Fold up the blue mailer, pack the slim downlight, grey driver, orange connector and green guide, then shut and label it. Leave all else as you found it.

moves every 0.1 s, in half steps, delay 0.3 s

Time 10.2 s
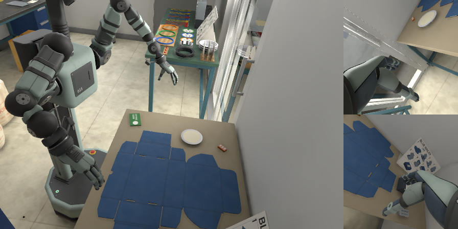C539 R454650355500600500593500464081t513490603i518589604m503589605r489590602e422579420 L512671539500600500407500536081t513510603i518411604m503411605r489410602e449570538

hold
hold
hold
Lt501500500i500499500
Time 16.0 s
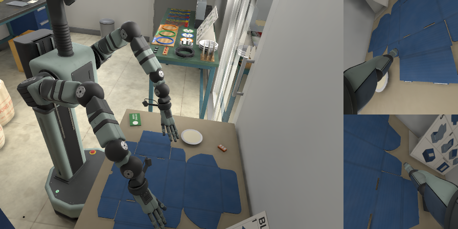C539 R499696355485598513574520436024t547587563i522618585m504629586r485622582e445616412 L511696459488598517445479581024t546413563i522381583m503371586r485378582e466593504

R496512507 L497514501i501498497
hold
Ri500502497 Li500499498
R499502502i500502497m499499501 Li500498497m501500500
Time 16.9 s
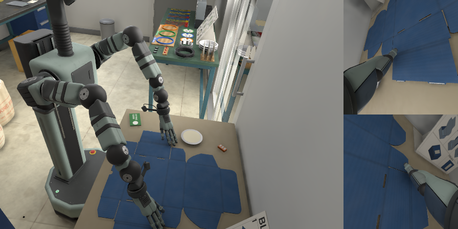C539 R498702356486598513574519436025t547587563i522619584m503630584r485622582e446618413 L510702460489598517445480581025t546413563i522381583m503370585r485378582e468596503

R463500509i501502496m500497504 L462502499i503499497m503502502
R453502506i501502496r500499500 L453502501i503499497m503503504e495492502
R450502506i501501496m500496505r500500499e503494511 L448502503i502499497m504504504e498490508
R450502506i500501497r500500499 L447502504i502499497e497492505
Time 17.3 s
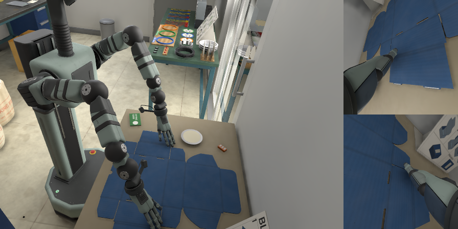C539 R495702359486598512574519436026t547587563i522620582m503631583r485623581e447616416 L507702458489598516444480581026t546413563i521380582m502369583r485378582e468596504

R450502506i500500499m501494506r500499501 L447502504i501499496m505504505
R449500505i499499502m501494507 L445502503m505504504
R449500505m501493507 L445502503i500499496e492492498
R449502505r500499501 L445502503i499501501m506505505e502496505
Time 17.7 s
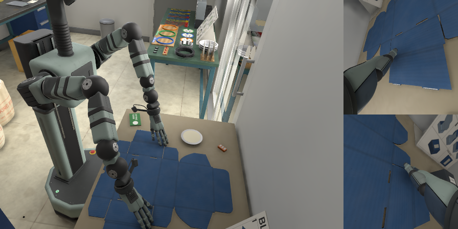C539 R485703359486598512574519436027t547587563i523621579m503632582r485623580e447612420 L497702458489598516444481581025t546413563i523380582m502370583r485378582e465592505

R449502505m500493507r500500501 L446502502i499501503m506503504e500498504
R449502505r500499501 L446504502
R449502505m500495506r500500501 L446504502i500501502m506504504
R449502505r500500499 L445502503m507506506e492496493
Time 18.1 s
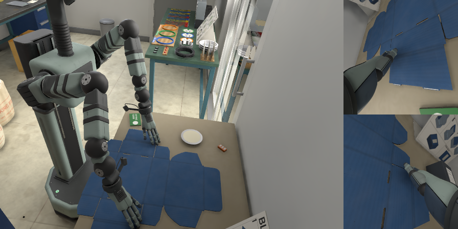C539 R476702360486598512574519436026t547587563i522621581m504630584r485622581e446610421 L488702459490598516444481580025t546413563i523379578m502371584r485378582e464590505

R449502505r500499500 L443502502m507506506e502500501
R449502505m501493508r500499501 L445502503m507505506
R455504507 L450502504i499500500m507505506
R461504508m501493508r500501498 L457502503
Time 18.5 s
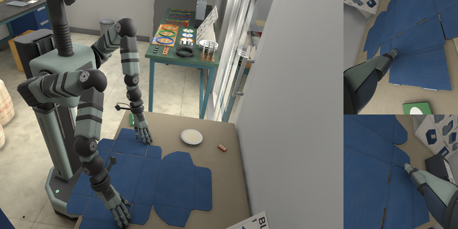C539 R466702360486598512574519436026t547587563i522620581m503630584r485623581e445608421 L478702459490598516444481580025t546413563i523380581m502370584r485378582e461588505

R476496502r500501498 L473496503m507506506
R493488496r500501498 L492488507
R502474497498498499500r500502497 L506476510497504501500m506505505
R498462503493496492500m500494505r500500499 L516464512490504494500
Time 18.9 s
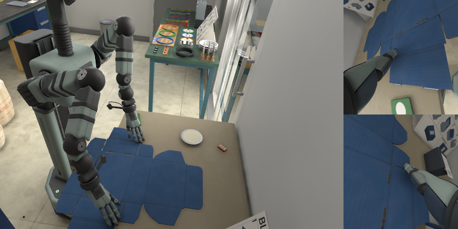C539 R457702361486598512574518435026t547587563i522620581m503630585r485621583e444605419 L469702460490598516444481580025t546413563i522380581m503371585r485378582e458587504

R478462522493484489500m500501498 L531472515483510490500m497498498
R455472539497472494500m500505495r500500499 L546488519478518490500m495496496
R442484550498464499500m500506494r500503496e483478490 L562504521475524491500m495496496
R440490553500462500500e481480485 L570510519476526489500m497497497
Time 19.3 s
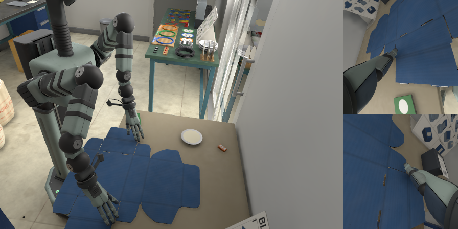C539 R457698360488599510575516436022t547587563i522620581m504623592r486619585e442603420 L470698461491599513445484582022t546413563i522380581m510376590r485378582e458584508

R438490552499462497500e477480475 L571514520476526489500
R436488551499462497500e471476470 L570516519475526488500
R435492550499462497500e468478463 L570516514476528489500
R435496546501462498500 L573518509480530491500
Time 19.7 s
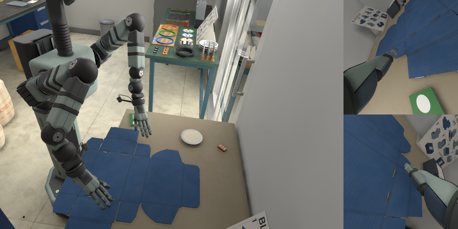C539 R445694371489599505590512458025t547587563i522620581m504628587r486619586e437596418 L484698464500600496460504592024t546413563i522380581m504371586r486378582e474591527

R437502538501462498500r499503496 L576520500482532495500
R440504533501460498500e448482450 L578522492483534497500
R442508529501460498500e445484448 L581524486488536498500
R443510527501460498500e453494453 L581524484488536498500
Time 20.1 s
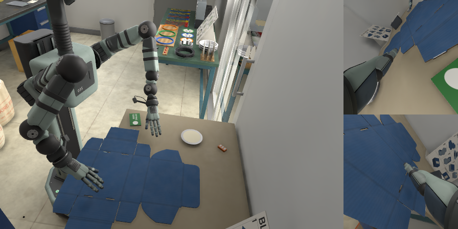C539 R432692381491600502598510484025t547587563i522620581m504628586r486619586e429592409 L500701466504598479480521596025t546413563i522380581m504371586r486378582e484604538

R442512525501462498500e466506455 L555516488491524500500
R442512525501462498500 L524508498496510500500
R441512524499462497500
R441512524499462497500
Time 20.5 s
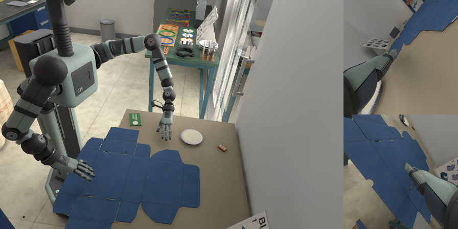C539 R422694386492600500599508509025t547587563i522620581m504628586r485619585e420590401 L515706463499596471502529596025t546413563i522380581m504371586r486378582e489617538

R458508517500472500500 L497498501
R482504508
hold
hold
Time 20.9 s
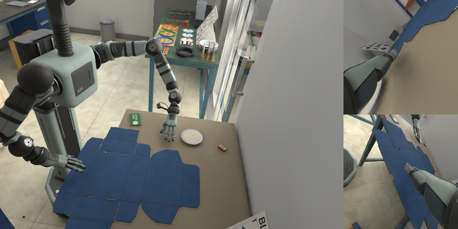C539 R409697391495600497592506538025t547587563i522620581m504628586r485619585e413593391 L518707462498595469507531595025t546413563i522380581m504371586r486378582e490621537

R499498502
hold
hold
R499498502 L496498502
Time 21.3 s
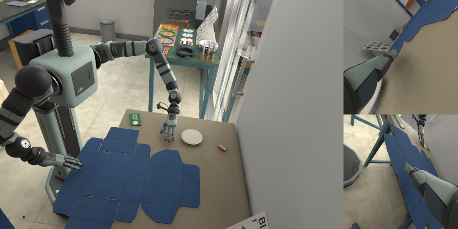C539 R408697391494600497591507541025t547587563i522620581m504628586r485619585e413593391 L518707462498595469507531595025t546413563i522380581m504371586r486378582e490621537

hold
L497498501
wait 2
R495522502500498500500 L503516495496498500500
R493542501 L507532488488498500500
R494544499500498500500 L506528490
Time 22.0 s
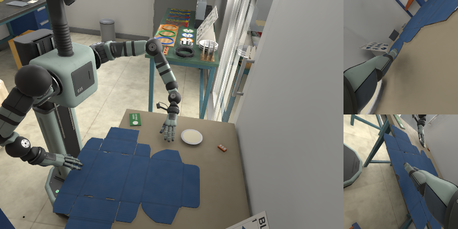C539 R408697391494600497591507540025t547587563i522620581m504628586r485619585e413593391 L517707462498595469507531595025t546413563i522380581m504371586r486378582e490621537

R497534498 L502510497496498500500
R497528501
R496526502m499500500 L497498498
R498518503 L496498466
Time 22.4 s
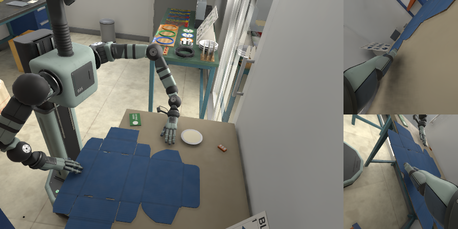C539 R407705391494600498591507542025t547587563i522620581m504629586r485619585e412599385 L519712460498593464506536593025t546413563i522380581m504371586r486378582e491628537

L494500430
Rm500499502r500503496 L491500410
L492498406497500501500
Rr500503495 L491498410
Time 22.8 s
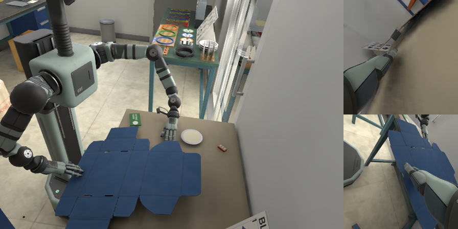C539 R407709391494600498591506542026t547587563i522620581m503630584r485620585e411603383 L518711458498593464505536593025t546413563i522380581m504371586r486378582e491628535

R499498502m500499501r500500499 L490498416
Rm500499501 L493498448498500499500
Rm500499501 L496498482
Rm500499501r500503496
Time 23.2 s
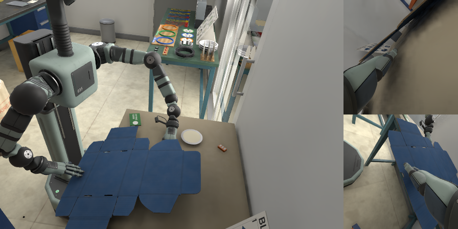C539 R407709391494600498591506542026t547587563i522620581m504630585r485620584e411603383 L517712438497593463505537593025t546413563i522380581m504371586r486378582e490634522

Rm499500500
Rm500500499
hold
R499490502500500500500m500500498
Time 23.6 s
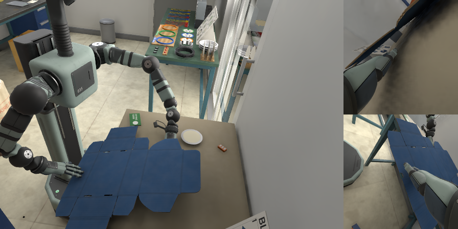C539 R407709391494600498591506542025t547587563i522620581m504628587r486618586e411603383 L516712431497593463505537593025t546413563i522380581m504371586r486378582e488636517

R499472502501500498500
R501456503502500497500m500501497
R502450504500500496500m500502496
R523460508502498492500e487460523
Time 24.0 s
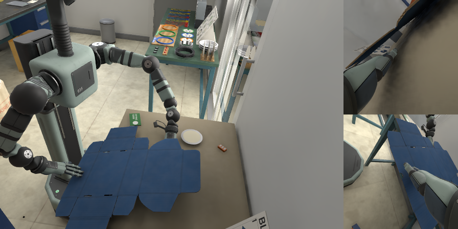C539 R407708391494600498591506542024t547587563i522620581m504627588r486619585e411602383 L516712431498593463505537593025t546413563i522380581m504371586r486378582e488636517

R557480516509494484500e488478509
R586498523513488477500
R601510525515486474500
R603516526515488474500
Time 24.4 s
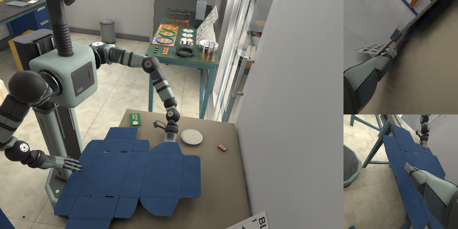C539 R409700392498600499591502542024t547587563i522620581m504627588r486619585e410594388 L516712431498593463505537593025t546413563i522380581m504371586r486378582e488636517

R603520526515488474500
R579526522510490478500
R541534512
R510540506
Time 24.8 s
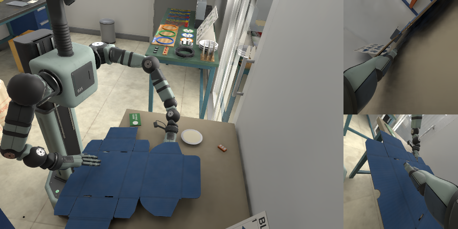C539 R429701396515598509585483549024t547587563i522620581m504627588r486619585e410598385 L516712431498593463505537593025t546413563i522380581m504371586r486378582e488636517

R499538502
R497534501m500501499
R497532501500500500500m500501498
R496526502r499501498
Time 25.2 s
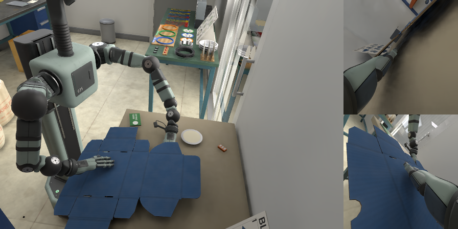C539 R441708399523596515581472552024t547587563i522620581m504627588r486619585e412607381 L516712431498593463505537593025t546413563i522380581m504371586r486378582e488636517

R495518502m500497503r500497503
Rm500496504r500499500
Ri501498503m500496504r500497503
Ri501497503m500496504r500499500
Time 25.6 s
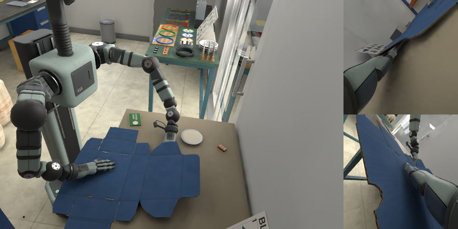C539 R441713399527595516580469551027t547587563i522622579m503631583r485623580e410614377 L516712431498593463505537593025t546413563i522380581m504371586r486378582e488636517

Ri501497504m501495504r500496503 L492486498498500499500
Ri501497503m501495504r500498500 L477464492493500501500
Ri501497504r500496502 L468448479488498500500i501500500
Rm500496502r500497501 L467448465488498500500
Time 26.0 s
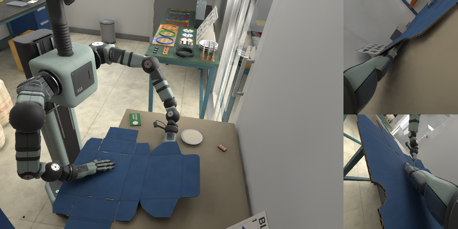C539 R441713399528595517580468551027t547587563i522622579m503631583r485623581e410615377 L516712431498593463505537593025t546413563i522380581m504371586r486378582e488636517

Ri501495505m500495504r499499499 L467454453491498500500t500499499e494480487
Ri501496505r500497502 L463462451493496501500
Ri501495506m501494507r500496504 L453472457494496499500t502499498
Ri501494507m501493509r500496506 L440484468496496500500
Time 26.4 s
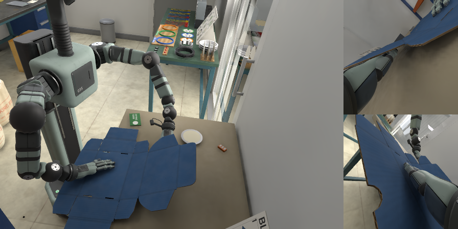C539 R441713399528595517580468551028t547587563i522623578m503632580r485624577e410615377 L511704427498590457504543590025t545413564i522380582m504371586r486378582e488630517

Ri501492508m501492510r500495507 L445494480t502500498
Ri500492509m500492510 L465498492t506501498
Rm500493509r499496506 L489498499t505501499
Rm500493509r499496505 Lt507502499
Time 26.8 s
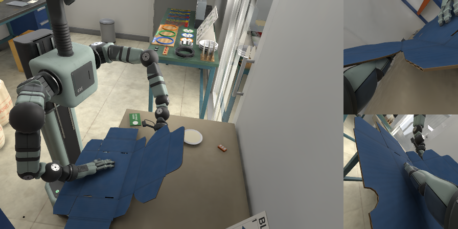C539 R441713399528595517579467551028t547587563i523623578m504632579r485624576e410615377 L502698418499588453501547588023t543412563i523380582m504371586r486378582e486626514

Ri500493508r499496505
Ri500492508r500496505 L481500496504502500500
Rr500496505 L455504486510502499500t506501498
Rr500495505 L435506481517506498500
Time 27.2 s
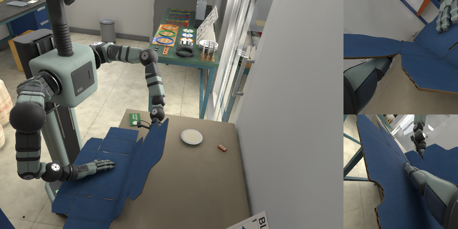C539 R441713399527595517580468551027t547587563i523622580m504631583r485623580e410615377 L499698417499588453501547588024t545412563i523380582m504371586r486378582e486625513

Rm501493508r500495506 L431502484522512498500t507502499
L432498491529514498500
Ri501493508m501492508 L432500498531510497500
Rm501492509r500496505 L438502508531504497500t506503500
